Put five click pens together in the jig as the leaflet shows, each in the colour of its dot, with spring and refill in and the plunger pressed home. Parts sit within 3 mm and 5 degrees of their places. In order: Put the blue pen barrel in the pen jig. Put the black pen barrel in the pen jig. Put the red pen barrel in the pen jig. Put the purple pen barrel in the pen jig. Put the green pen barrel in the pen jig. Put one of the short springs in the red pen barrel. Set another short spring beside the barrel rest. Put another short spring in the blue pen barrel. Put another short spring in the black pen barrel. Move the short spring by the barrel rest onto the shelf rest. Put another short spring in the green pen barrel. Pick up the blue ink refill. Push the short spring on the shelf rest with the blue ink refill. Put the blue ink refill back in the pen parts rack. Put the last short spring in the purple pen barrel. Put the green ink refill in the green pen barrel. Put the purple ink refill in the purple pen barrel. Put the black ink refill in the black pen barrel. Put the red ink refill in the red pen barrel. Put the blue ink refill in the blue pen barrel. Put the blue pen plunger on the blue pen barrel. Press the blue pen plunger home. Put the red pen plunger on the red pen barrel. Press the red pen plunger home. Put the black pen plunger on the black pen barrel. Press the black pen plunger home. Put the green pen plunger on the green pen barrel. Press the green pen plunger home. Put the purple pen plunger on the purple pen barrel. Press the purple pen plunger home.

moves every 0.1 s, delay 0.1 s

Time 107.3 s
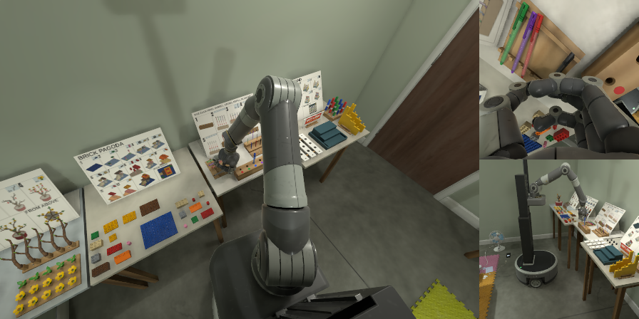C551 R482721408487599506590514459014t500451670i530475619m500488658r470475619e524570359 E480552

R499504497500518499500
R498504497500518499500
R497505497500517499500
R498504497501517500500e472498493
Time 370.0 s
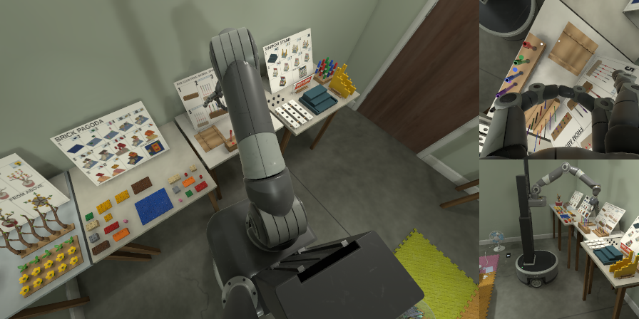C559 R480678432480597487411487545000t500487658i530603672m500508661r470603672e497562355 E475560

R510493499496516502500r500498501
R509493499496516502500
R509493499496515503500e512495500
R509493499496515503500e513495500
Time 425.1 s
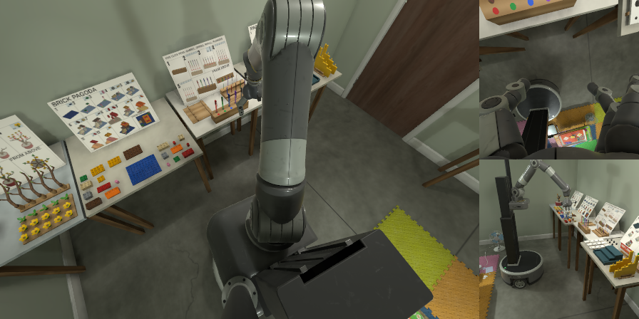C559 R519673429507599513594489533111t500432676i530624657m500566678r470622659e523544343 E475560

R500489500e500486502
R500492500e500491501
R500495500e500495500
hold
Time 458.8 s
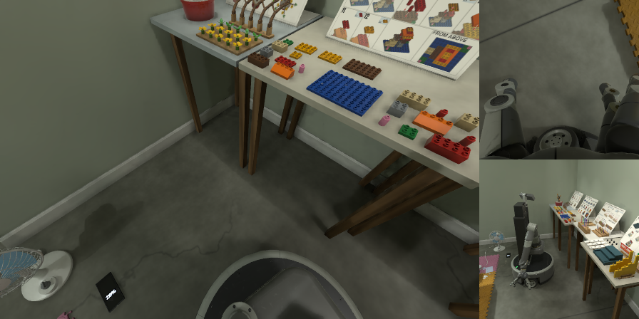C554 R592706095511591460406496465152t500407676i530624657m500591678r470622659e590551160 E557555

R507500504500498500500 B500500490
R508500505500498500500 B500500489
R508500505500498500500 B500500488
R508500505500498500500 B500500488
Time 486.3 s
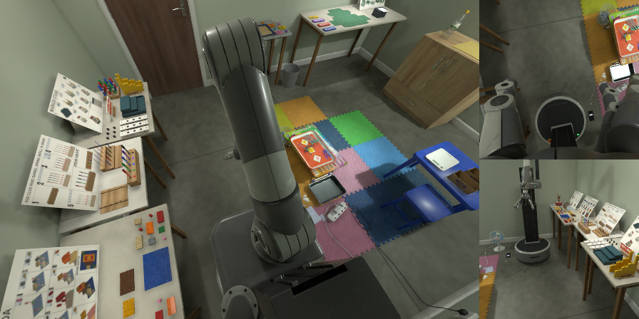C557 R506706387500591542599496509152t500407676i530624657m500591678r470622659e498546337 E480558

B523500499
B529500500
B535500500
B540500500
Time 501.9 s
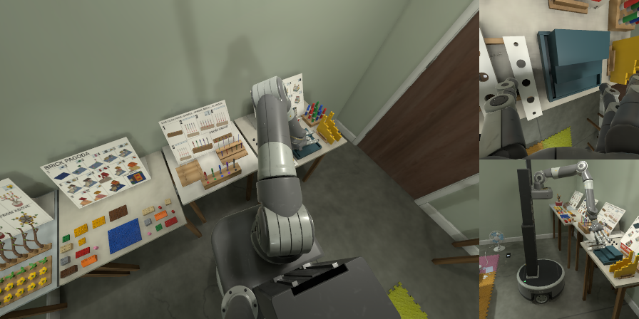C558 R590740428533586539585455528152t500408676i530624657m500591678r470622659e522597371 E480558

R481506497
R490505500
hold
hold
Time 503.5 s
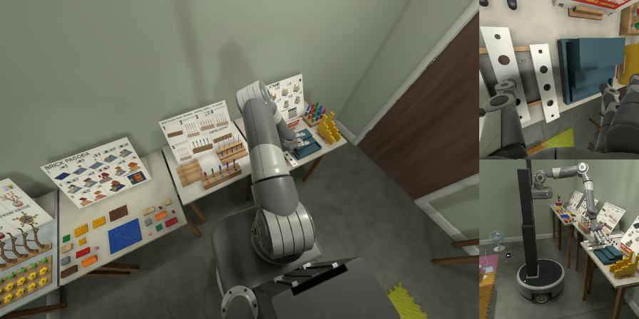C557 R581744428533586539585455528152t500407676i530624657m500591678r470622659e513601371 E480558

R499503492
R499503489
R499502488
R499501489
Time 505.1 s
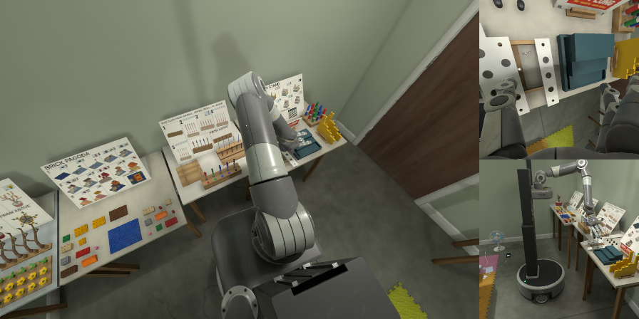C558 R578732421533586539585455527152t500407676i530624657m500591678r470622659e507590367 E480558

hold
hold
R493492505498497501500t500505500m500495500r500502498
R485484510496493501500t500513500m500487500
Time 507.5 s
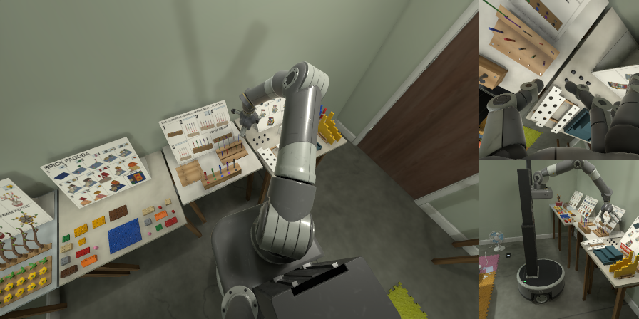C558 R510718442500599517544485589037t500460676i530624657m500520678r470621660e545584365 E480558

R476512508498495501500t500513499
R484515506499497501500t500514500
R492515503500498501500t500505498m500492497r500503497
R497513502t500502500m500499500r500504496
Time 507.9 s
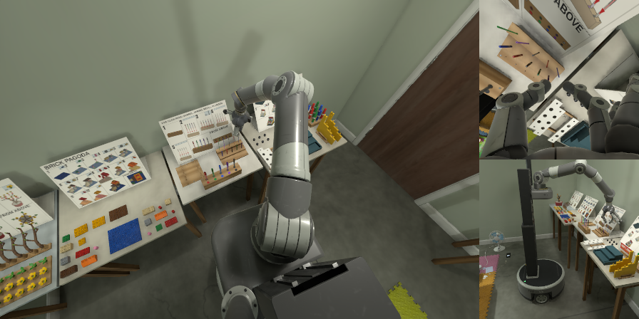C558 R499723445497599513537489592019t500474676i530624657m500517678r470621660e540593369 E480558

R499510501t500503499m500497499
Rt500510497i500496504m500489496r500501499
Rt500504500i500500499m500503501r500504496
Rt500503499i500499501m500497499r500503497
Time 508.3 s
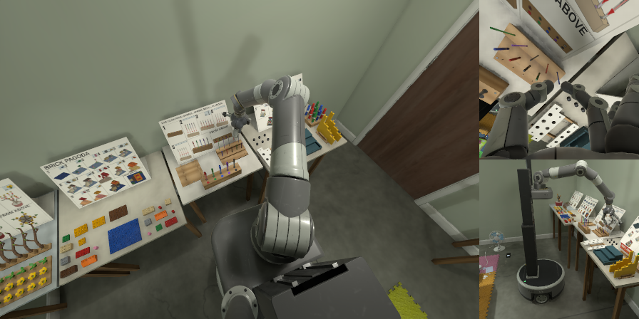C558 R498728446496599513536489592008t500479675i530624658m500511676r470620661e539596370 E480558

Rt500499502i500503498m500508503r500505496
hold
hold
Rr500504496
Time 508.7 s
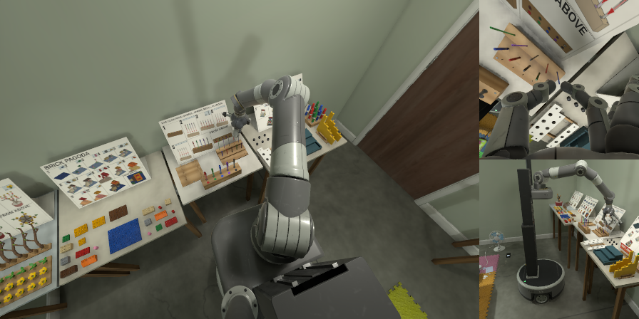C558 R498728446496599513536489592009t500482676i530625657m500514678r470621660e539596370 E480558

hold
Rm500501500r500503497
R500502500r500505496
R501506501
R501509501r500503497
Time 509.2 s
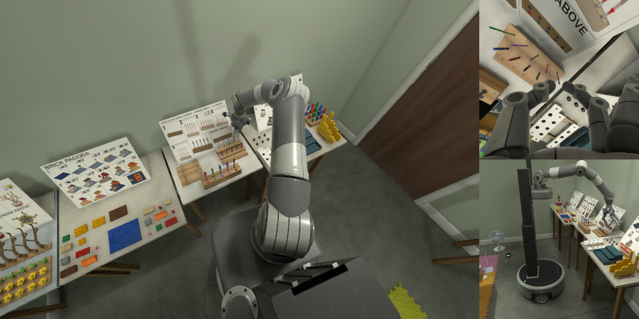C558 R498728446496599513536489592011t500481676i530623658m500516678r470624658e539597370 E480558

R501509501
R501507501
R501505500
R500504500
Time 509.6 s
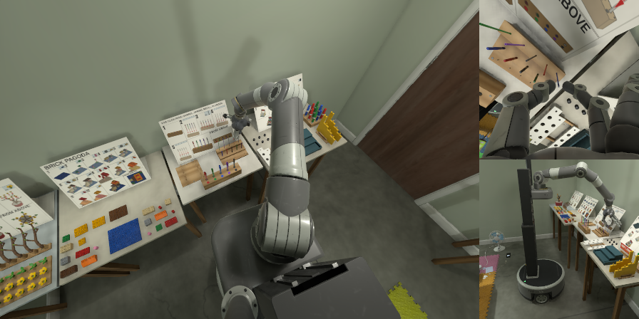C558 R499732447496599513536489592012t500481676i530623658m500517678r470625656e538600371 E480558

R500502500
hold
hold
hold
hold
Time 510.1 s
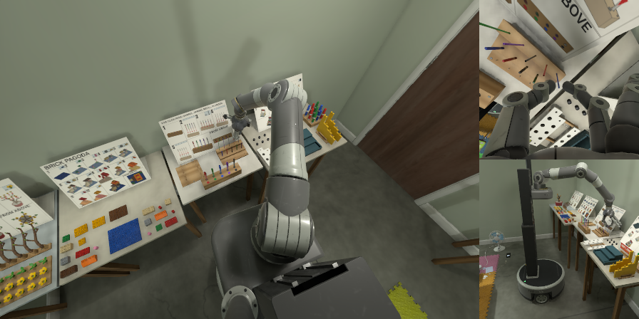C558 R499733446496599513536489592012t500481676i530623658m500517678r470625656e538600371 E480558

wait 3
Rt500506500m500495500
hold
Rt500506500m500495500
Rt500506500m500494500
Rm500495500
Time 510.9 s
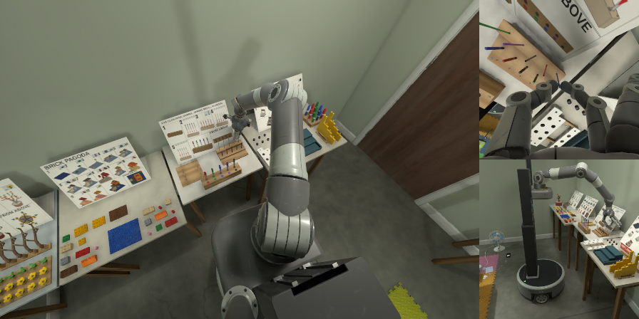C558 R499733446496599513536489592001t500487676i530623658m500511679r470625656e538600371 E480558

Rt500502499i500501499m500496498r500499501
Rt500504497i500497502m500492496r500493506
Ri500493505
Rt500506498i500492506m500492497r500493506
R500499500i500496503r500492506
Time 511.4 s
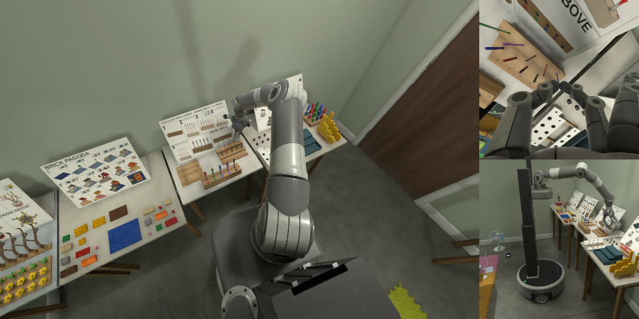C558 R499733446496599513536489592000t500488676i530617663m500510678r470620661e538600371 E480558

R500495500i500499501m500492497r500492506e502497500
R500489500r500492506e502491500
R500487500i500502499r500492505e501488500
R500491500e500492501
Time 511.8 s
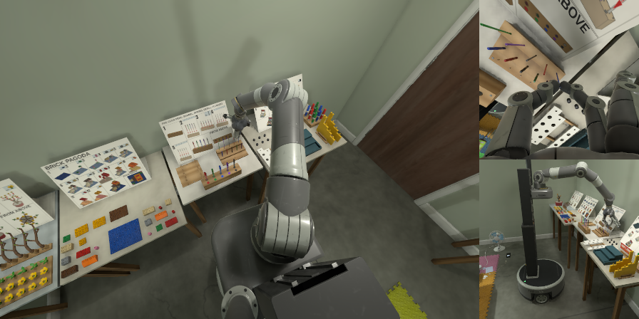C558 R499732446496599513537489592000t500489676i530610669m500510678r470613667e539599371 E480558

hold
Rr500495503
hold
Ri500499500r500495502
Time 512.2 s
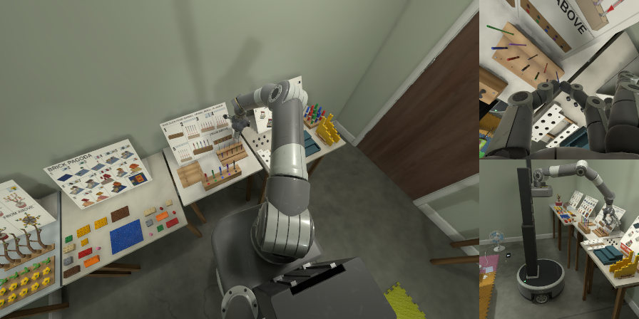C558 R499733446496599513537489592000t500489676i530611668m500510678r470605671e539601371 E480558

hold
R500498500i500498501r500498501
R500494500i500495503
R500491500i500494504
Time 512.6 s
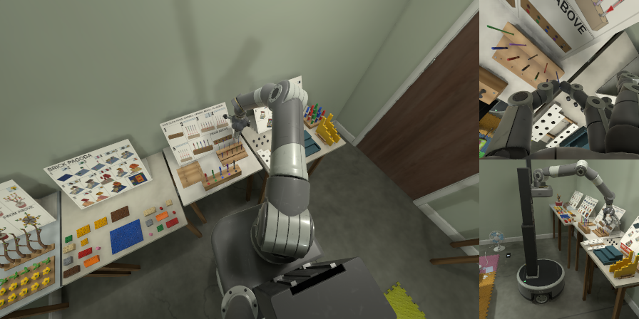C558 R499732446496599513536489592000t500489676i530610669m500510678r470600673e539600371 E480558

R501489499
R501489499
R500489499
R499492499
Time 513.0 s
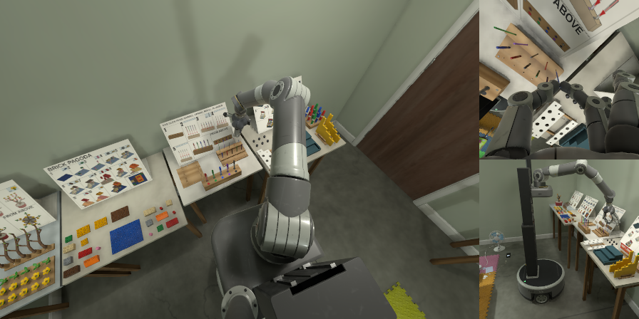C558 R499728446496599514537489592000t500489676i530604672m500510678r470600674e539597370 E480558

hold
hold
R502499501
R509494504
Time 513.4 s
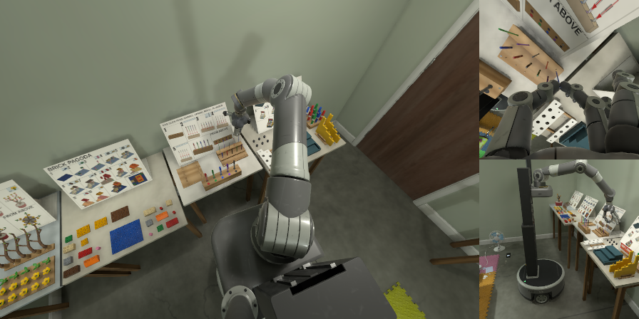C558 R499726446496599513536489592000t500489676i530604673m500510678r470600674e540595370 E480558

R518489508
R527491509
R534495507499499500500
R538499502499497500500
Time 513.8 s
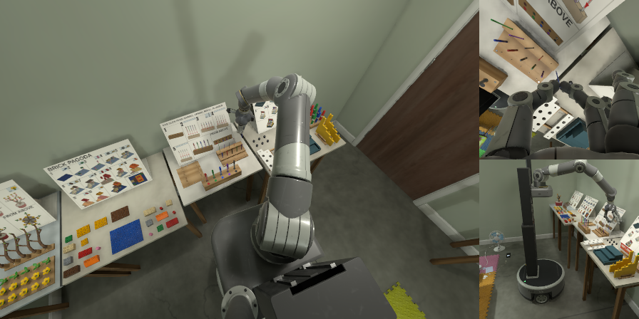C558 R506723449496599514536489592000t500489676i530604673m500510678r470600674e543594369 E480558

R539500498500496500500e527499493
R539500494501495500500e529497492
R538500491500495500500e528496491
R538501490500495500500e526497490
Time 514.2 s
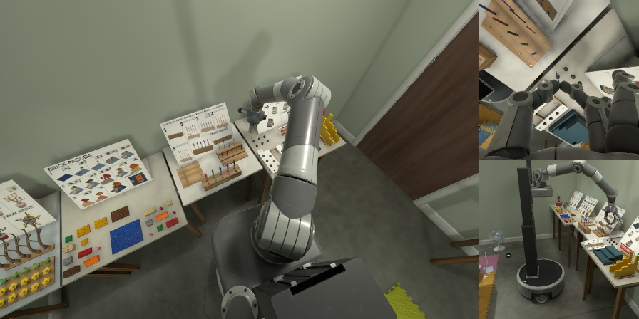C558 R523723448496599513531489594000t500489676i530604673m500510678r470600674e554594366 E480558

R537502489500494500500e525498489
R537502488500494500500e525498489
R537503488499495500500e524499489
R538505487499496500500e523500489
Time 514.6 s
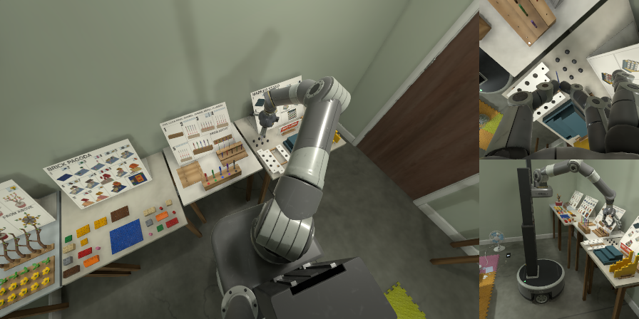C558 R539723444494599513522489597000t500489676i530604673m500510678r470600674e566592361 E480558

R535507486500497500500e522501488
R531510487500498500500e519504490
R526514489e515508493
R518517493e510511497
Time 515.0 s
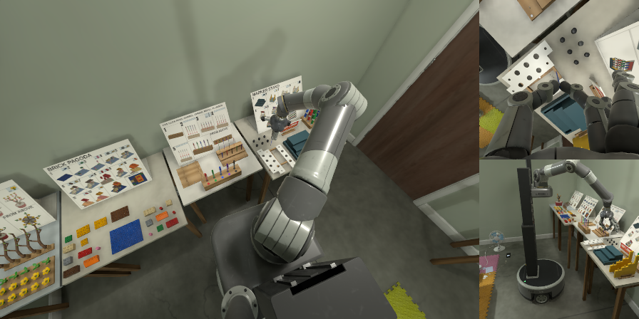C558 R554726438494599512517489598000t500489676i530604673m500510678r470600674e576593357 E480558

R510519496500500499500
R504516499
R500512500
R500506501
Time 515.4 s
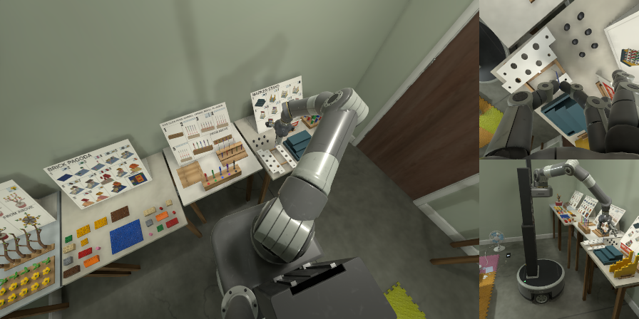C558 R560734436494599512517489598000t500489676i530604673m500510678r470600674e578598356 E480558

hold
hold
hold
hold
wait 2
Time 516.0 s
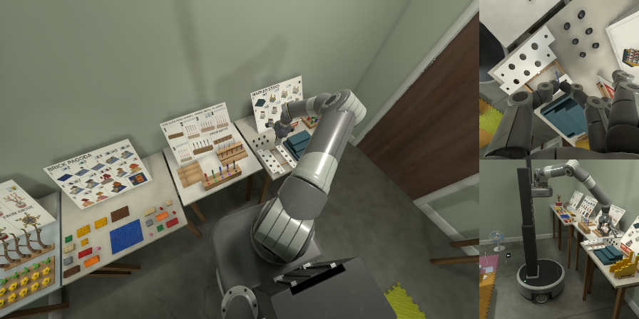C558 R560735436494599512517489598000t500489676i530604673m500510678r470600674e578599357 E480558

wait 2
R500502499
R500506499e502507499
R499510500e502512499
R499509500e501510500
R500503501500499500500e500504500
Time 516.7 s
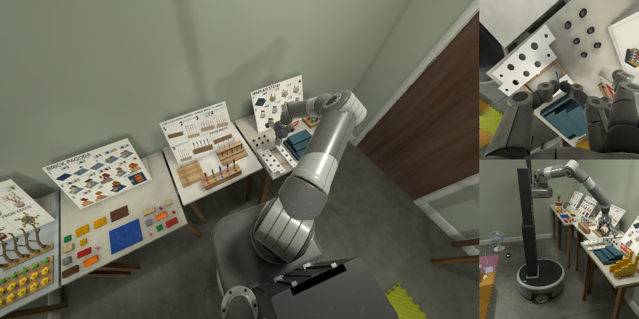C558 R560736436494599512517489598000t500489676i530604673m500510678r470600674e578600357 E480558

R500500500e500501500
Re499500500
hold
hold
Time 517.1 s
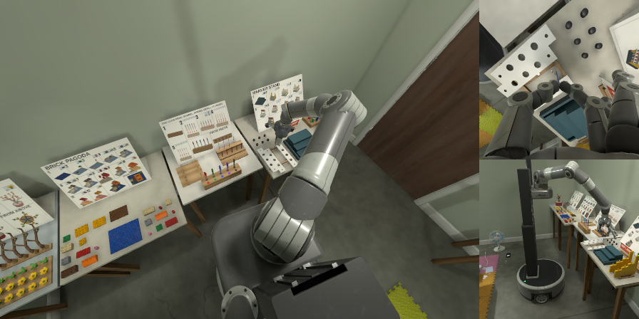C558 R560735436494599512516489598000t500489676i530604673m500510678r470600674e578599357 E480558

R500499499
R501499499
R502499498
R502500497
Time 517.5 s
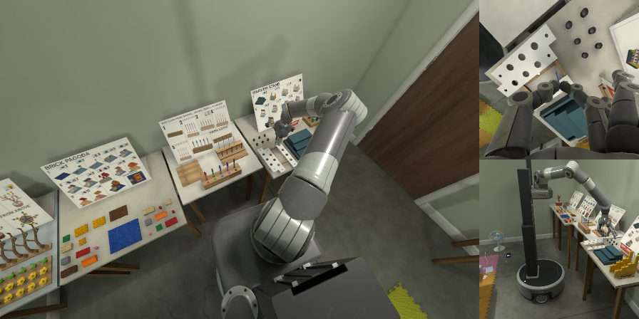C558 R560735436494599512516489598000t500489676i530604673m500510678r470600674e578599356 E480558

R502501497
R502500497
R502500497
R502499497
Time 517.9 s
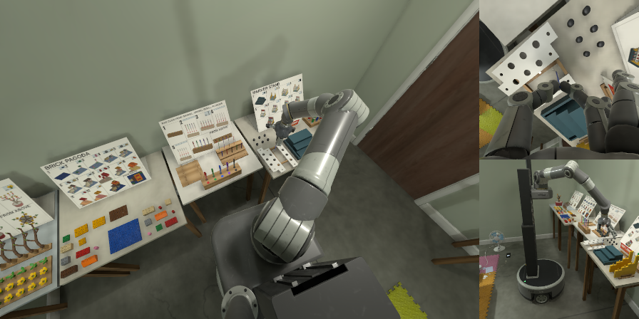C558 R561735434494599512516489598000t500489676i530604673m500510678r470600674e579598356 E480558

R503499497
R503500497
R502500497
R502500497
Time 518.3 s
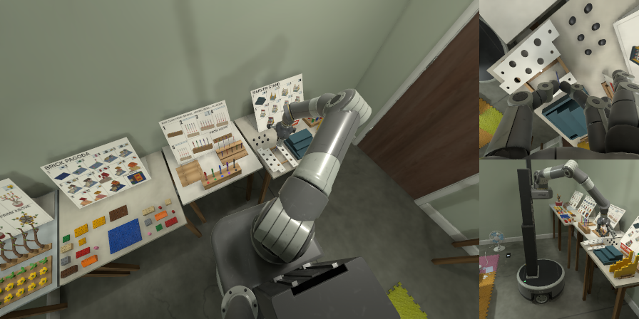C558 R562735433494599512516489598000t500489676i530604673m500510678r470600674e580597355 E480558

R503500496
R503500496
R503499496
R502500497
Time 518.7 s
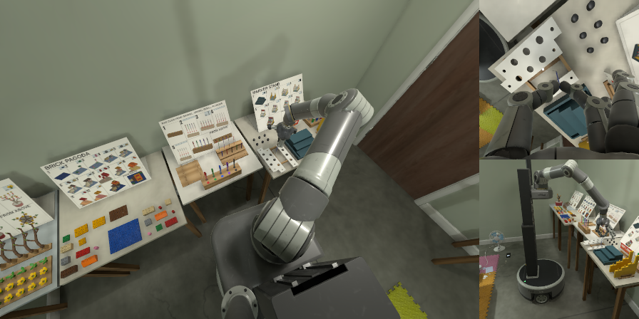C558 R563735432494599512516489598000t500489676i530604673m500510678r470600674e581596354 E480558

R501500497
hold
hold
hold
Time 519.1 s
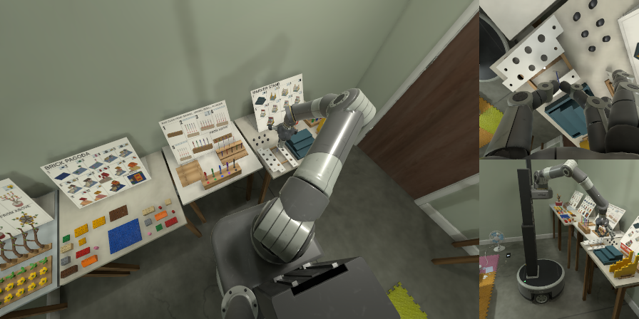C558 R564734430494599512516489598000t500489676i530604673m500510678r470600674e581596354 E480558

hold
R499499502
R499499504
R499500504
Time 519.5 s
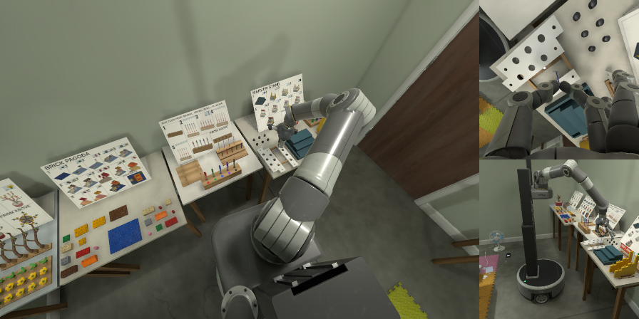C558 R564734431494599512516489598000t500489676i530604673m500510678r470600674e581596354 E480558

R500501503
R501500501
R502500498
R502500497
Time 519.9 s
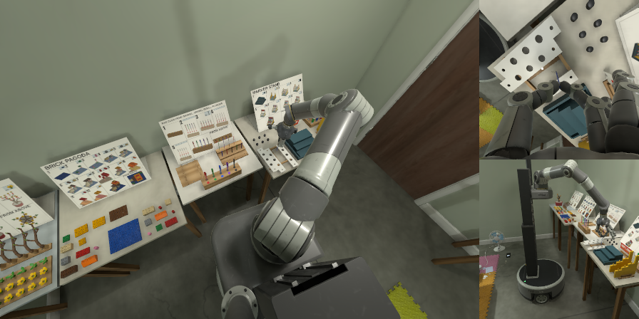C558 R564734432494599512516489598000t500489676i530604673m500510678r470600674e581597354 E480558

R502501496
R502501496
R501501497
R501500497
